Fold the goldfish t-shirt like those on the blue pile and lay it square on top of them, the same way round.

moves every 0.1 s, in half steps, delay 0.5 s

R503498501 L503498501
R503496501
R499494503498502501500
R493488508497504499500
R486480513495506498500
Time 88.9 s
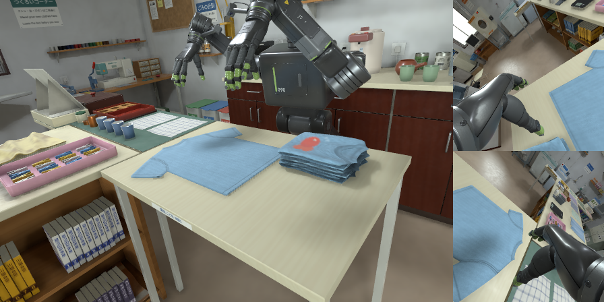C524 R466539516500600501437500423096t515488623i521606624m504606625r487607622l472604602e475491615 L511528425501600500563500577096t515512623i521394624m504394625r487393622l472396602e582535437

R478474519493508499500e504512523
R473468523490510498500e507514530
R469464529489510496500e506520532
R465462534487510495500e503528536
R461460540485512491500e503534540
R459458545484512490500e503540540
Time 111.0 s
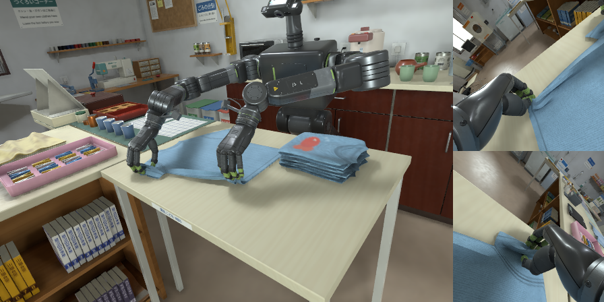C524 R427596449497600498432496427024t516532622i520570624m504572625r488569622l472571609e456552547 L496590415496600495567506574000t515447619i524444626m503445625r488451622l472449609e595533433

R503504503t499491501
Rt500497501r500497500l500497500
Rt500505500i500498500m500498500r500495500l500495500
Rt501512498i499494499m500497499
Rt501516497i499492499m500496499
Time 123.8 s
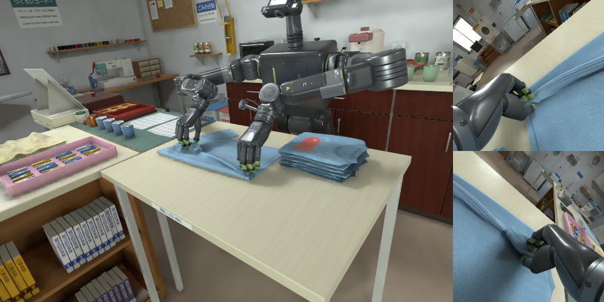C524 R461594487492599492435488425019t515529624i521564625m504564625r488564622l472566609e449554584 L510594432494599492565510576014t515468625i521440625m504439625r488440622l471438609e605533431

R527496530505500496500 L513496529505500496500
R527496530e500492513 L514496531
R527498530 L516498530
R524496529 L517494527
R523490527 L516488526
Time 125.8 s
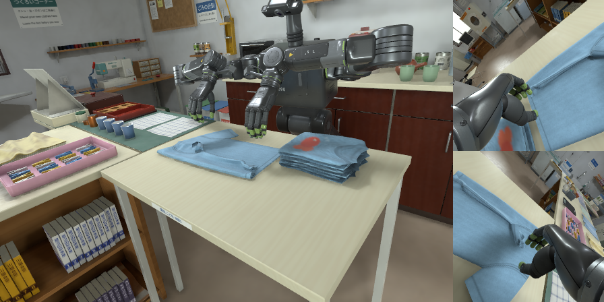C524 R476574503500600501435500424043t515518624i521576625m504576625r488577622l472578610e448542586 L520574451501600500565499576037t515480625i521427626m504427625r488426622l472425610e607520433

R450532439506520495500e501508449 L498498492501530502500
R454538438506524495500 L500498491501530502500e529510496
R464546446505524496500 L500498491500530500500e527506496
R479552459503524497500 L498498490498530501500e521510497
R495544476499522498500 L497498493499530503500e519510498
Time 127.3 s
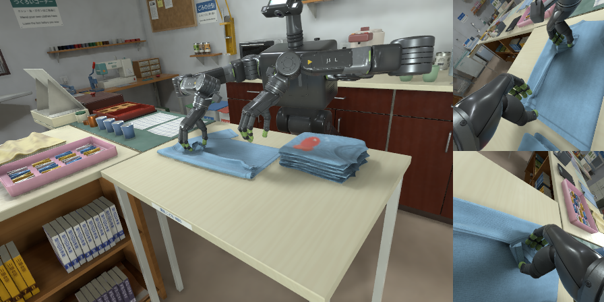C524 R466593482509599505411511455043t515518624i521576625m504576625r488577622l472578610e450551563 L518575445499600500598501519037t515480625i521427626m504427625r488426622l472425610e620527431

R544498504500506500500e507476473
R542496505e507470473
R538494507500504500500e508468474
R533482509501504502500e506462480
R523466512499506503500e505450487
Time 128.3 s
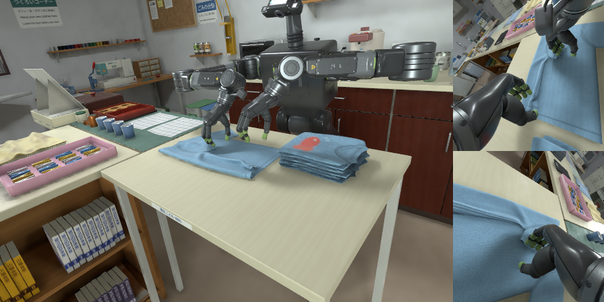C524 R487591484508600504408509463043t515518624i521576625m504576625r488577622l472578610e454543551 L518575443498600500600502499037t515480625i521427626m504427625r488426622l472425610e620530430

R462486537
R477492522501502502500
hold
L501498502
hold
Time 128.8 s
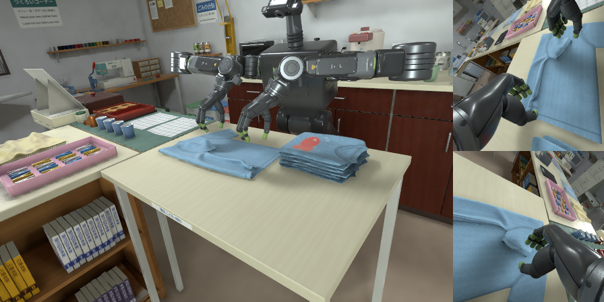C524 R480580494501600501405501468043t515518624i521576625m504576625r488577622l472578610e452524563 L518575444498600500600502499037t515480625i521427626m504427625r488426622l472425610e620530430

B499500500
B490500500
B475500500
B461500500
B452500500
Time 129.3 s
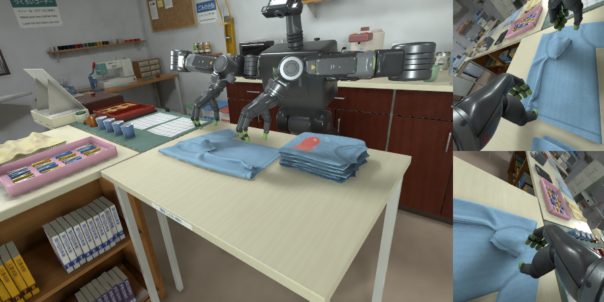C524 R477579497500600501405501468043t515518624i521576625m504576625r488577622l472578610e451524567 L518575444499600500600501499037t515480625i521427626m504427625r488426622l472425610e620530430

B451500500
B458500500
R494506492500500500500 B472500499
R494504492
hold
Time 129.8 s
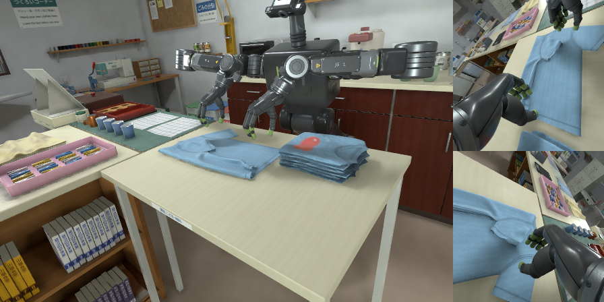C524 R484579506500600501405501468043t515518624i521576625m504576625r488577622l472578610e457524574 L525575453499600500600501499037t515480625i521427626m504427625r488426622l472425610e626530438

hold
hold
hold
hold
hold
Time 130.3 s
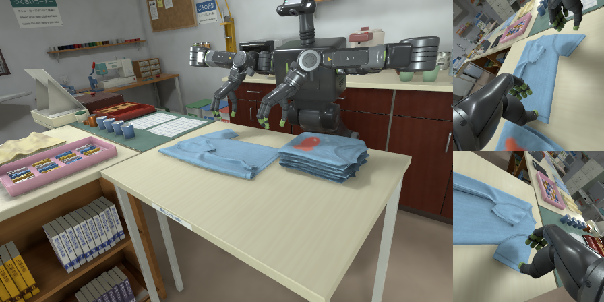C524 R494578519500600500405500469043t515518624i521576625m504576625r488577622l472578610e469524588 L535574466498600499600502499037t515480625i521427626m504427625r488426622l472425610e637530451

hold
hold
hold
R480498489500492500500t500499500i500501500m500501500r500501500l500501500 L485496491500494500500t500499500
R453498473498482501500t500497500i500502500m500502500r500502500l500502500 L469496479498486501500t500501500i500498500m500499500r500499500l500499500
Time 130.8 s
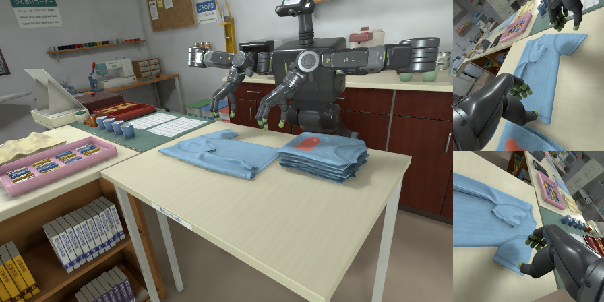C524 R494579518500600500405500469043t515518624i521576625m504576625r488577622l472578610e468524587 L535575465498600499600502499037t515480625i521427626m504427625r488426622l472425610e637530451

R427498461498472501500 L453500469499476503500
R417498452498466501500t500497500i500502500m500502500r500503500l500503500 L444502464499472503500m500498500r500499500l500498500
R414496451497462503500i500502500r500502500e494512531 L442502460499470503500t500502500r500499500
R417496454497462503500t500498500i500503500m500502500r500503500l500503500e496512524 L445502461499468503500i500499500m500498500r500498500l500498500
R424496458496462502500i500502500e496514520 L451502465497468503500
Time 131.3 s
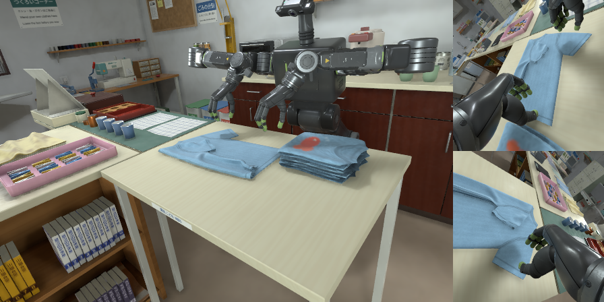C524 R491579516500600501406500465044t515518624i521576625m504577625r488577622l472579610e468524588 L533575463498600500600502502037t515479625i521427626m504427625r488426622l472425610e636530451

R430502462496462502500t500498500i500502500m500502500r500502500e497512512 L457504469497470503500t500502500i500498500m500498500r500498500l500498500
R436504466495460502500t500498500m500502500l500501500 L461504472497470503500
R445504470495462502500t500497500i500502500m500503500r500502500l500502500 L464506475499470503500i500498500r500499500e455492512
R451506474496462502500i500502500r500502500 L470508478499470503500t500501500m500499500r500499500l500499500
R458506475497462503500i500502500r500502500 L474508481497468503500t500502500i500498500m500498500r500498500l500498500
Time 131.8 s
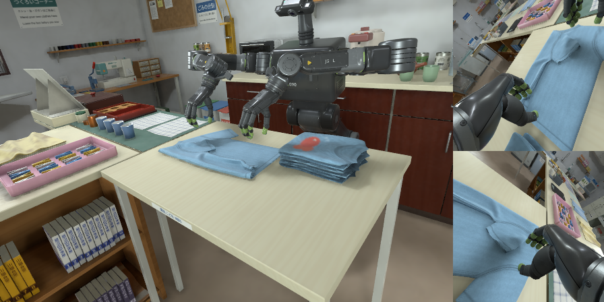C524 R469579503499600500422499438050t515514624i521580625m504579625r488581622l472583610e466528596 L518576453497600499596503528042t515481625i521425626m504425625r488424622l472422610e623529452

R466508478497462503500t500498500i500502500m500502500r500502500l501501500 L480512485496468502500i500499500
R472508482496462502500t500498500i500502500r500502500l501502500 L485514487498470501500t500502500i500498500r500498500
R479508488496462502500t500497500i500502500m500502500r500502500 L491516491499470503500i500499500m500499500l500499500
R488510492496464502500i500502500m500502500r500502500l500502500 L495518494499472503500
R496520495499470503500i500502500 L497532497499480503500
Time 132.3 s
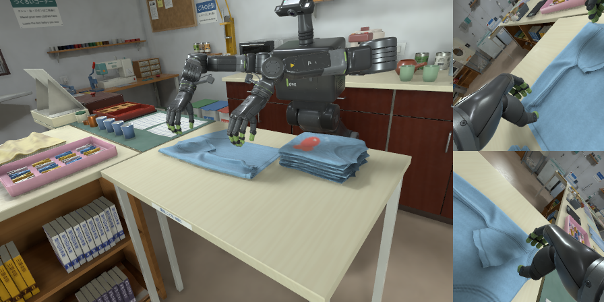C524 R454581495499600497448497414056t515511624i521582625m504583625r488583622l472586610e466532598 L508578446496600497585506553045t515483625i521423626m504423625r488423622l472420610e611527454

R499530498499478503500 L500546500500488500500
R501542497498488501500 L503552501e487524501
R501546497 L504544500e496518500
R504536500l500501500 L504530500e497514499
R505518502 L504516500
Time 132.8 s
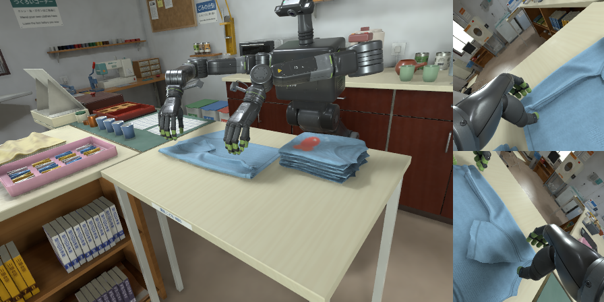C524 R447584491499600494480494402062t515508624i521585625m504585625r487586622l473588609e465537596 L504583443495600494567507574049t515485625i521421626m504421625r488420622l472418610e603529457

R503508503 L503508501
R501504502l500499500 L503504501
Rl500499500 L503504501
R502502499
Rt500499501
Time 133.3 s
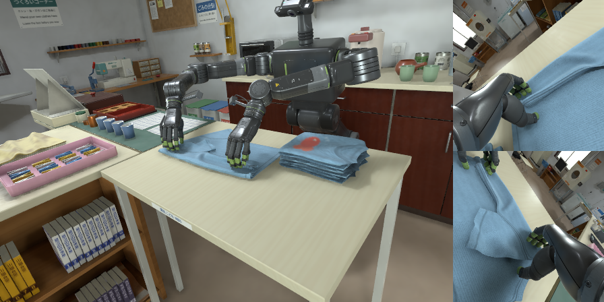C524 R447594490499600493487493401063t515508624i521586625m504586625r487586622l472589609e465542595 L504594443496600494565507576049t515485625i521421626m504421625r487420622l472418610e601534457

R503502501t500499501 L503504501t500501500
Rt500497501i500502500m500502500r500502500l500502500 Lt500504500i500498500m500498500r500498500l500498500
R500502500501504502500e500494496 L502504499i500497500r500497500l500497500
R499502498501506502500t501494500i500503500m500503500r500503500l500502500e501492497 L499504498t500505500i500498500
R499504498500508500500t500494499m501503500r500503500l500502499 L499502498t501508499i500496500m500496500r500496500l500497500
R499504498500508500500t500492499i500504500m501504500r500504500l500503499 L501502497500500500500t501506499i500498500m500498500r500498500l501499500
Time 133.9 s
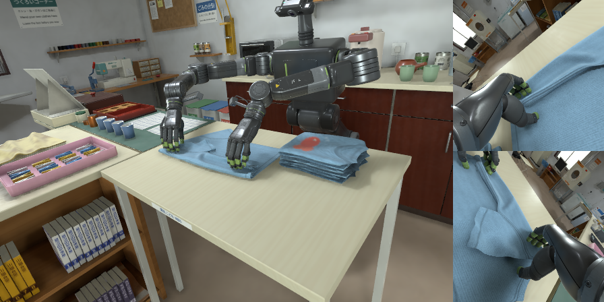C524 R447595491499600493487493401063t515508624i521586625m504586625r487586622l472588609e465543594 L504595443496600494565507576049t515485625i521421626m504421625r487420622l472418610e601534457

R499504498502508499500t500493499i500503500 L500502496t501510499i500495500m500495500r500496500l501496500
R499502498502508499500t500493499i500503500m500503500r500503500l500505498 L498502496500500500500t501507500i500498500m500498500r500498500l500498500
R499502498500508500500t501493499i500502500m500503500r500503500 L498502496t500510500i500495500m500495500r500495500l500498500
R499502498500506500500t501493499i500503500m500503500r500503500l500503499 L499502498502500499500i500497500m500497500r500497500l500498499
R499502498500506500500t501493500i500503500m500503500r500503500l499504498 L499502498t501510500i500495500m500494500r500495500l500495498
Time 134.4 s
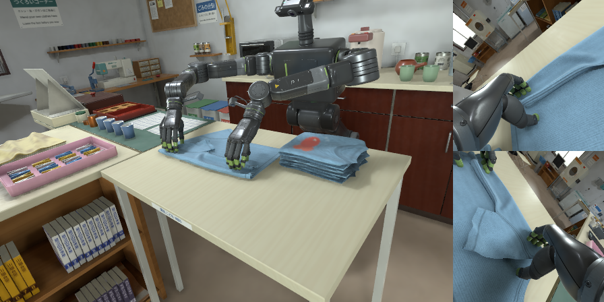C524 R447595490498600494482494402071t515504624i521590625m504590625r487590622l473590609e465542593 L503595442496600495565507576058t515490624i521417626m504417625r487416622l472414610e600535457

R499502498500506500500m500503500 L500502496t501507500m500497500r500497500l500496499
R499502498500506500500t500495500i500503500m500504500r500503500l500504498 L500502496t501508500i500495500m500495500r500495500l499493498
R498502496501506502500t500496499i500504500m500504500r500504500l500505498 L499502498m500496500
R497502497501506502500t500496499i500504500m500504500r500504500l499506497 L497502499499500498500t500507499i500495500m500495500r500495500l500496498
R497502499500506500500t500496499i500504500m500504500r500504500l499505498 L499502498t500506499i500496500m500495500r500496500l500496498
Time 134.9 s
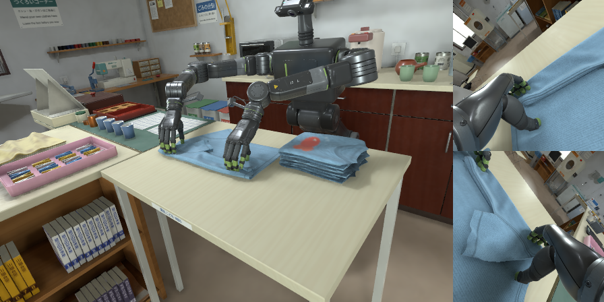C524 R446595489499600495476495403082t515496624i521594626m504594625r487594622l473594607e466541592 L502595441497600496565505576070t515498624i521412626m504413625r487411622l473411609e599535458

R497500499500506500500t500496499r500503500l499504498 L499502498500500500500t500506499i500495500m500495500r500496500l500495498
R499500498500506500500t500497499i500502500m500503500 L499502498m500496500r500497500l499494498
R499500498500506500500t500497499i500502500m500503500r500503500l500504498 L499502498t500505500i500496500m500496500r500496500l499494497
R499498498 L501500497
R501498497t500499499 Lt500502500
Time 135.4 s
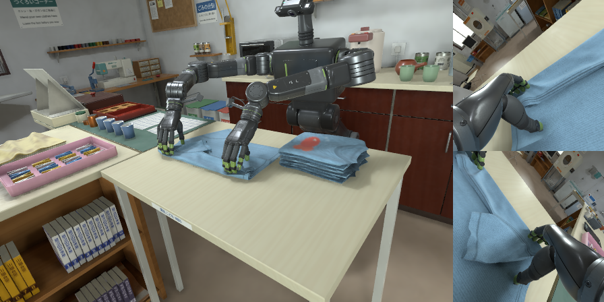C524 R445595488498600496471495404093t515491623i521599626m504599625r487600622l473598606e466541591 L501595440497600496565505576085t515506624i521406626m504406625r487405622l473406608e598535458

Rt500501500 L502500499t500500501
Rt500503500 Lt500498501
Rt500504501 Lt499497501
Rt500506501 Lt499496501
Rt500506502 L503500501500500500500t499496501
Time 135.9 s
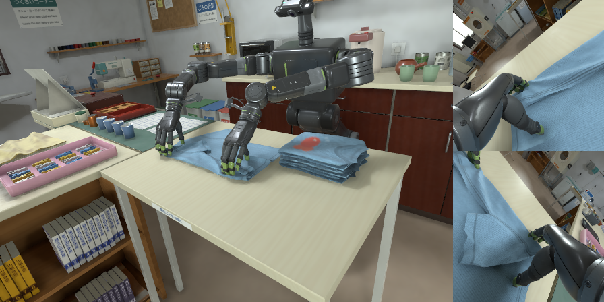C524 R444595487498600496467496406096t516487622i521602626m504603625r487604622l472602603e466541590 L501595439497600496565505576096t515511623i522399626m504400625r487399622l472402606e597536458

Lt500492502i499504501m500503500r500504500l500501500
Lt500481504i499511501m500507500r500508500l500503501
R502498499 Lt501480504i499512501m500508500
R500488500 L502490499t501487502i500506500m500504500l499500500
R503476501500502500500t500503501i499500500m500499500r500498500l500499501 L502480499t501496501r500503500l499499500
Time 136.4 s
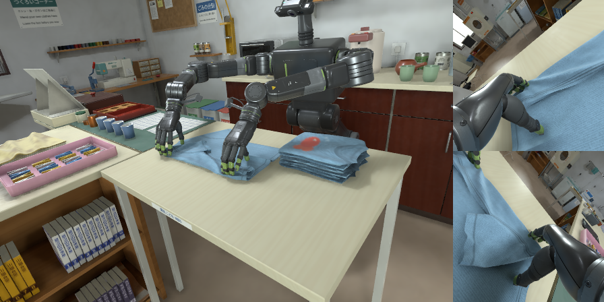C524 R444595487498600496467496406096t515491623i521602626m504603625r487604622l472603603e466541590 L500595439498600496565504576095t515510624i521399626m504400625r487399622l472403606e597536459

R508462507500504500500t500501501 L506466504500504500500t500503499i500497499l499499500
R518454516500504500500t500501501m500497500l500498501 L511454510500508500500t500504499i500499499m500501500r500503500
R529448524500508500500i500498500m500496500r500497500l500498501e500470524 L518446516500512500500t500499500i500501500e522470495
R537450529500510500500t500503500m500495500r500496500 L523450520502514499500t500506498i500497499m500499500r500496500l500496499e526468495
R540468530501516502500i501497499m500495500r500496500 L525466521502518499500t500505498e529482491
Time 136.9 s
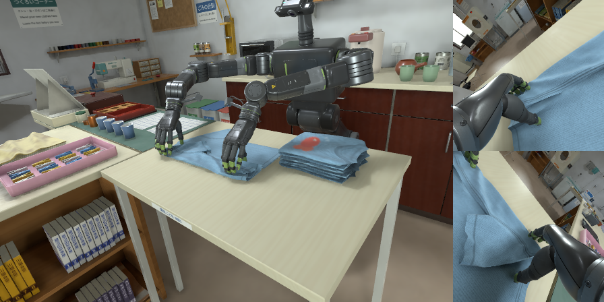C524 R444594487498600496467496406093t515494624i521602626m504603625r487604622l472603603e466540589 L500594439498600497565504576070t515494627i521411627m504407625r487407622l473409608e597535459

R540490530502522499500i500497499m500495500r500495500l500497501 L525488521500522500500i500500499m500501500r500499500l500499500
R540498526502526499500t500502499i500496500m500496500r500495500l500495502 L527498521500524500500t500500499
R539496524500526500500t500502499i500494500m500495500r500495500l500495503 L528498522500524500500t500497500i500505500m500505500r500504500l500503501
R540496526500526500500t500503499i500494500r500495500l500496502 L530498523502522499500t500496500r500504500
R544496528500528500500t499505500m500495500r500495500l500495502 L532498523502522499500t500496500i500505500m500505500r500504500l500505501
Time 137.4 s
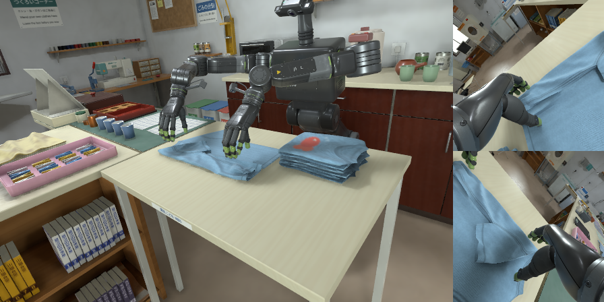C524 R450583492498600496461496408087t515497625i521599626m504598625r487599622l472600605e466534595 L504583443498600497571503570076t515498626i521408626m504407625r487408622l472407608e602529457

R544498528502528499500t499503500i500499500m499500500r500496500 L534498522501524502500t500496500m500504500r500504500
R543498527502526499500t500506500i500497500m500498500r500495500l500495502e502488495 L534498522501524502500t500496500i500506500m500505500r500504500l500505501
R544498524500526500500t500503500m500498500r500498500 L535498519500524500500t500496500m500505500r500505500l500503500
R545498526500526500500t500505500i500494500m500495500r500495500l501494501 L536498521500524500500t500494500i500506500m500505500r500505500l500505500
R546500528502526499500t500505500i500494500m500495500r500496500l501496500 L535500524502522499500t500496500m500505500r500505500l500504500
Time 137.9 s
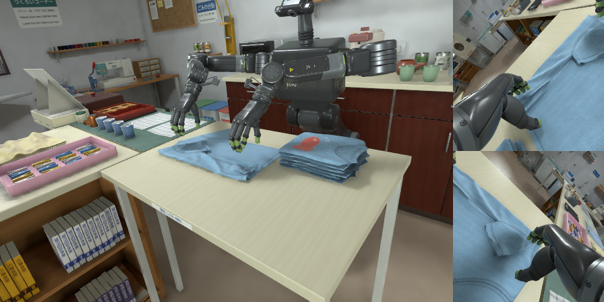C524 R459582499497600497440496420075t515501624i521591625m504591625r487592622l472594607e466532600 L511582449498600498585503553072t515498625i521412625m504411625r487410622l472409608e611529454

R548498529502526499500t500505500i500494500m500495500r500495500 L536500525502522499500t500494500i500505500m500505500r500505500l500505500e531500497
R548498529502526499500t500505500i500495500m500495500r500496500l500497499 L535498524500524500500m500505500r500505500l500504500
R546496529502526499500t500505500i500495500m500495500r500495500l500496500 L537498523500524500500t500494500i500505500m500505500r500505500l500505500
R545498532502526499500t500504500m500495500l500496500 L535500524500522500500m500504500r500505500
R544502533500524500500t500501500i500499500m500499500e506488475 L534504522500522500500t500496500
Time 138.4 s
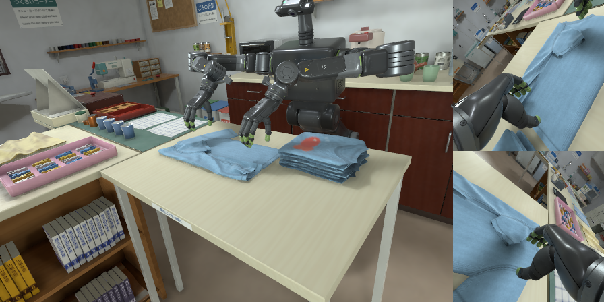C524 R472582507497600498421496439062t515508624i521585625m504586625r487585622l473585610e466530599 L521582455497600498595503532056t515491625i521420625m504419625r487418622l472417609e624531451

R543520531500522500500t500507500i500496500m500498500 L533518520500520500500t500496500l500501500
R540534530502518499500t500501500i500499500m500499500 L531532519502518499500i500501500m500501500
R531536525502514499500t500507500i500496500m500497500 L524538513502514499500t500491498i500505499m500503499
R522528519502510499500t500499500i500501500m500499500 L517530508500508500500t500498500i500501500m500501500
R512516512500506500500 L510518507500504500500m500499500
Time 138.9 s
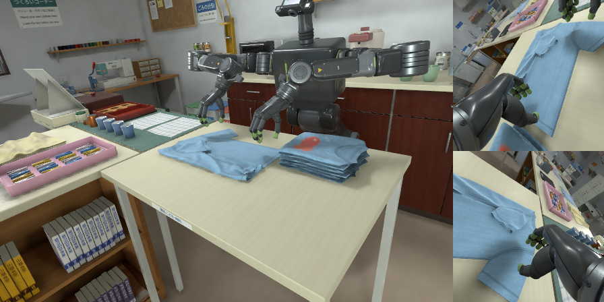C524 R484583515497600499409497460050t515514624i521578625m504579625r487579622l473581609e467528594 L530583461497600498599504511043t515484625i520426625m504426625r487425622l472423609e633532451

hold
R501498502 Lm500499500
hold
hold
hold
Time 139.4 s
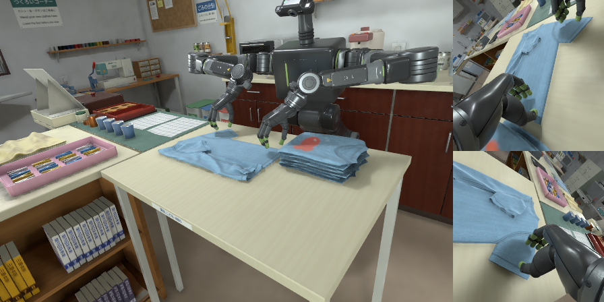C524 R490590521497600500405497470043t515518624i521576625m504578625r487579622l473580609e467530590 L535591464497600499600503501035t515478624i520428625m504428625r487426622l472423609e638536450

R502508499 L503508501
R502518499 L504518498
R502522499 L504520498
R501518502 L502516499e496502500
R501512502 L501512502
R501508502 L501508502
hold
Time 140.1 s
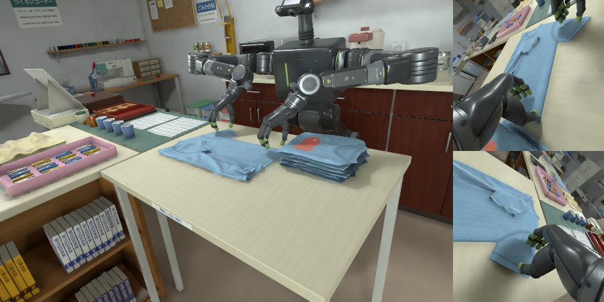C524 R491591521497600499404497471046t515516624i521577625m504578625r487579622l473580609e467531589 L535591464497600500600503500038t515480625i520427625m504426625r487426622l472423609e638537450

hold
R497504499t500502500i500498500m500497500r500497500l500498500 Lt500498500i501501500m500502500r500502500l500502500
R496504500t501505500i500497500m500499500r500494500l500494500 L498506501t501493499i500502500r500506500l500506500
R494504501t501513498i500494499m500497499 Lt501487497i500506499m500503499
R494504501t502519497i500492499m500496499r500496500l500495500 L498504501t502481496i500508499m500504499
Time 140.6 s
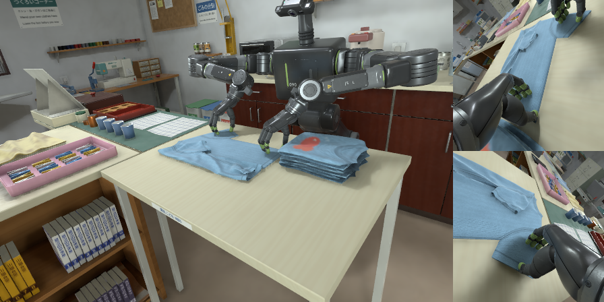C524 R491595520497600499404497471046t515516624i521577625m504578625r487579622l473580609e467534588 L535595463496600499600504500038t515480624i520427625m504426625r487426622l472423609e638538450

R494504501t501517497i500492499m500495499r500497500l500497500 L496504502i500508499m500504499r500502500l500503500
R494502501t501511498i500493499m500495500r500496500l500497500 L497502503t501490498i500506499m500504500r500503500l500503500
R496500500t501507499i500494499m500495500r500495500l500495500 L499502503t500495499i500506499m500504500r500504500l500504500
R496500502t500505499i500495499m500496500r500495500l500495500 Lt500496499i500505499m500504500r500504500l500504500
R498500501t500505499i500495500m500496500r500495500l500495500 L498502501t500497499i500505499r500504500l500504500
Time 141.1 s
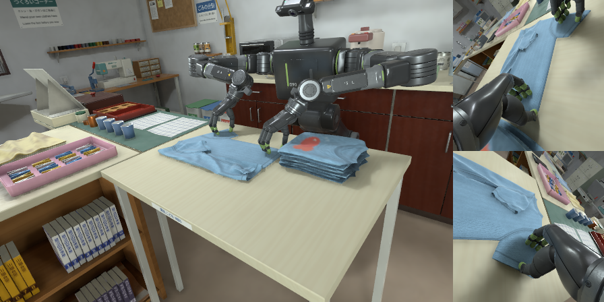C524 R490595520497600499404497471041t515519624i521574625m504576625r487574622l473576609e467534589 L535596463497600499600503500032t515475624i521429625m504428625r487430622l472428609e637538450

R498500501t500504499i500496500m500496500r500496500l500496500 Lt500497500m500503500
R497500499t500504499i500496500m500496500r500496500l500497500 L498500501t500497500i500504500r500503500l500503500
R496500500t500504499i500496499m500497500r500497500l500497500 L499500503t500497500m500502500
Rt500504499i500496499m500497500r500497500l500497500 L499500503t500497499i500504499m500502500r500503500l500503500
R496500502t500504499i500496499r500497500l500497500 L498500501t500496499i500504499m500503500r500503500
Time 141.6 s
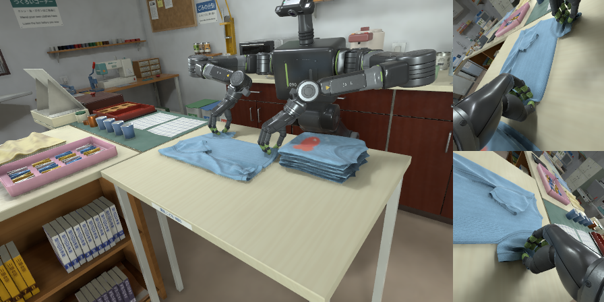C524 R488596520497600499404497471012t516538621i521564623m504568624r487567622l473569609e466534589 L534596463496600500600504500007t517459620i521439624m504435624r487436622l472434609e637538450

R496500500t501504499m500498500 L496500502l500502500
R496500500t501505499m500498500l500498500 L496500502
R496500500i500496499r500499500 L496500502t500495499i499505499m500502500r500502500l500502500
R496500500m500498500r500499500l500498500
R496500500t500506498i500495499r500498500 L498500501t500494498l501502500
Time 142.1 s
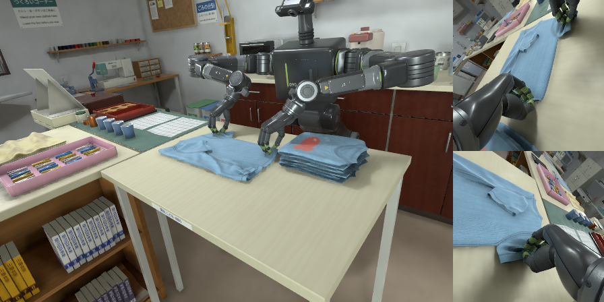C524 R487596519497600499404497471005t516541620i521560623m504563624r488562622l472564609e466534590 L533596464496600500600504500002t516457620i521442624m504438624r488439622l472438609e636538450

Lt500493498i500506499m500502500r500502500l501502500
Rl500499500 Li500506498
Rt501507498i500495499m500498500r500499500l500499500 Li500507498
Lt501492497m500502500r500502500l500502500
Rr500499500l500499500
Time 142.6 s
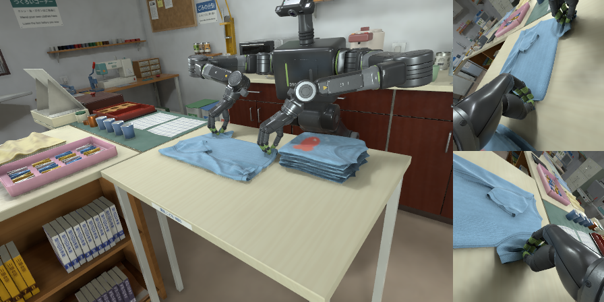C524 R486596519497600499404497471002t516542621i521559624m504560624r488559622l472561609e466534590 L532596464496600500600504500000t516456621i520442624m504442624r488443622l472441609e635538450

Rt501508497i499494498m500497499r500498500l500498500 Li500508498
hold
R501500502 Lm500502499
R498486501501496497500 L500492500500496496500t500491496r500501500l500501500
R496470500502492495500e500480515 L497482497499490494500i499508497
R490454498504488494500e501472522 L492472497498484492500
R489446496503484492500e503472525 L491470495500478491500t501491497
R488450492503482492500 L491474495502476490500
R486460489503482492500 L492484497503476492500
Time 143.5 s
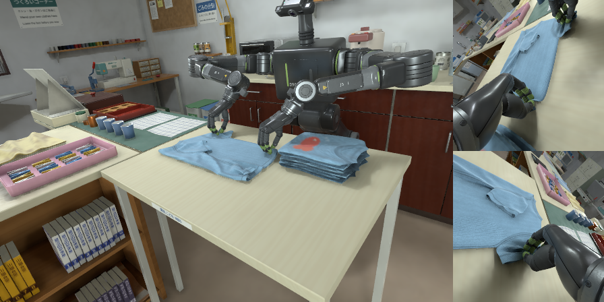C524 R486596519497600499404497471001t516542621i521558624m504559624r488556622l472558609e466534591 L532596463496600500600504500000t516457622i521443625m504444624r488446622l473444609e635538450

R484464483503480492500 L491486495501476493500i500509497m500502500
R481468482503478492500 L493490494501476493500t501491496
R480472480504480494500 L494492496501476493500
R480478480504480494500 L494492496501476493500t501490496m500502499r500501500l500501500
R482480480506480493500 L493490494503476492500e472482506
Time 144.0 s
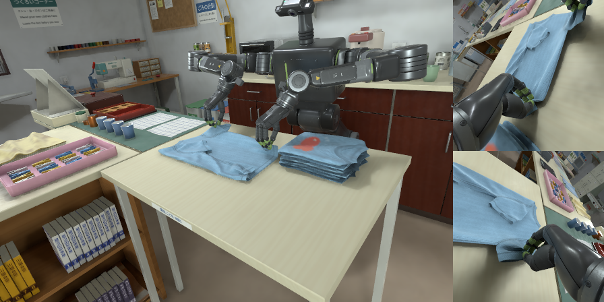C524 R484586518503600502409503460001t516542621i520558624m504559624r488556622l472557609e466528596 L530590462504600500599496515000t516456622i520442625m504444624r488447622l473445609e630533451

R479482479506480493500 L493492494503476492500
R480484476504480494500 L493492494504476494500
R479488474504480494500 L492494493504476494500
R478490475506482495500 L492494493504478494500
R478492477505482496500i500493498 L493496494504480494500
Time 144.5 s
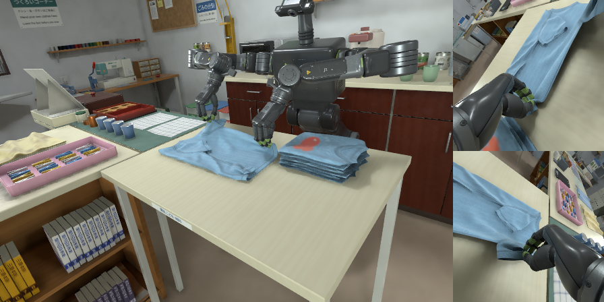C524 R479578513509599507418511444001t517542621i520558624m504559624r488556622l472557609e466527599 L528588461510599504592489537000t516456622i521442625m504445624r488447622l473445609e624530451

R485494482503486497500 L495496494502484495500
R491496489503490497500t500508497 L498498495501488497500
R497496493
Rt500509497r500499500 L503500501499498498500
R503498501498500501500
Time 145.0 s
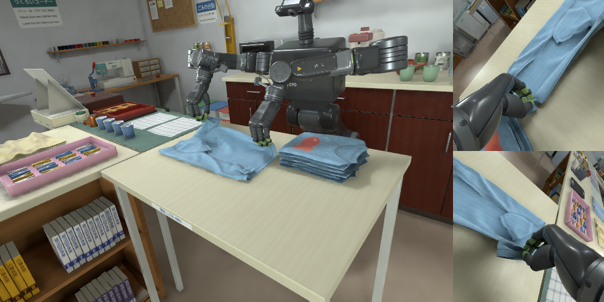C524 R473575507513598515430520431001t517542621i520558624m504558624r488556622l472557609e467527595 L526587459515598510581482555000t516456622i521442625m504445624r488448622l473446609e617527453

Rm500497499l500499500 L501496502500500500500
hold
hold
Ri500492498
hold
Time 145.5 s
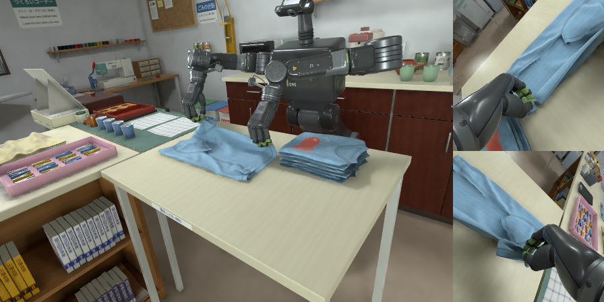C524 R470574504514597518437523426001t517542622i521558625m504558624r488555622l472557609e467527593 L525587458517598513575479562000t516456622i521442625m504445624r488448622l473446609e614527454

Rt500509497r500499500
Rm500497499l500499500
Rt500510496
R499498498502498499500i499492497r500499500 L502500499500498500500
R498500495502494499500m500497499 L501500497502494499500
R492502488504492498500 L498502496504488498500
R488506483504488498500 L495502494504484498500
R485510481505484498500e503502479 L492502493503480497500
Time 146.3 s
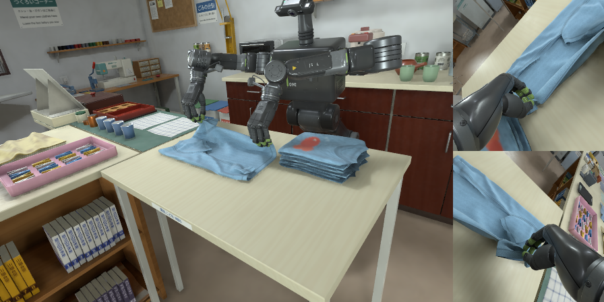C524 R470575504514597517437522426001t517542622i521558625m504558624r488554622l472556609e467527593 L524586458517598513575479562000t516456622i521442625m504445624r488448622l473446609e614527454

R485514481505482496500t500511496 L492502493503478497500
R483514481505484496500 L493502494503480497500e477494508
R485514482505484498500 L495504494503480497500
R488514483504484498500i500491497m500497499l500499500 L495502494503480497500
R488518483504484498500 L497506493505480498500
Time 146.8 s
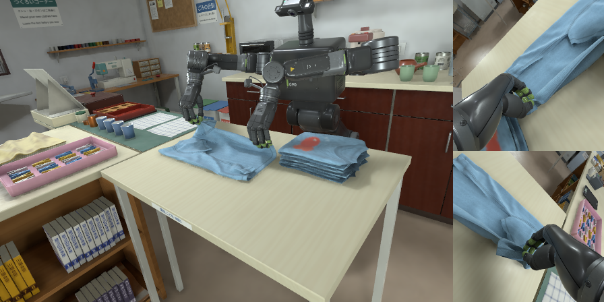C524 R468576501514597521443525422000t517542622i521558625m504557624r488553622l472555609e467528590 L523587457517597517569477568000t516456622i521442625m504445624r488448622l473446609e612527454

R487520486505484498500 L497508493505478498500
R487522486505482498500r500499500 L497508493505478498500
R488522488504484500500m501497499 L498508495505480498500
R492524488504486500500 L496506495504482498500
R493520490504486498500 L496504495504484498500
